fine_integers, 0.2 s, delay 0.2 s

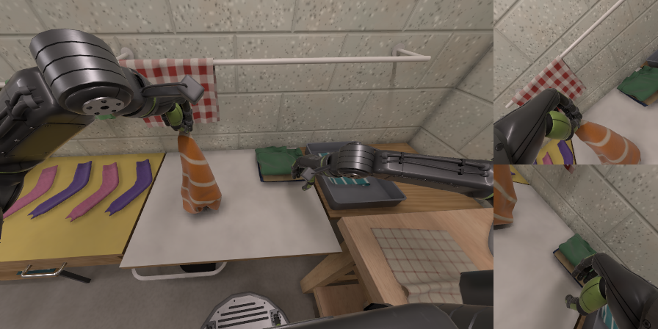R 437 -245 142, 3 2 -100, 98 21 3, 37, tips 15 21 124, 21 73 125, 4 73 125, -12 73 122, -28 75 109. L 461 85 364, 24 -5 -97, -95 20 -25, 0, tips 15 -48 120, 21 -55 125, 4 -57 124, -12 -53 121, -28 -55 109. Base. Head -8 45. Camera 103 -12 588, 70 -10 -71, -14 -99 0
43687,-24469,14165,19664,24327,535,3713,1450,2104,12415,2124,7315,12514,430,7318,12492,-1249,7299,12206,-2764,7549,10948,46144,8489,36404,-18736,23036,-2850,0,1546,-4806,12017,2077,-5540,12472,445,-5689,12388,-1234,-5286,12132,-2765,-5495,10947,0,0,0,-1393,7853

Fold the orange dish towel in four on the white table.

43684,-24464,14170,19664,24327,541,3691,1471,2137,12419,2119,7233,12509,432,7325,12488,-1246,7306,12203,-2769,7566,10948,46276,6912,40263,-16641,24409,-3692,0,1690,-5585,11721,2077,-4700,12140,389,-5455,12272,-1236,-5367,12134,-2759,-5491,10948,-1,6,3,-1422,7862
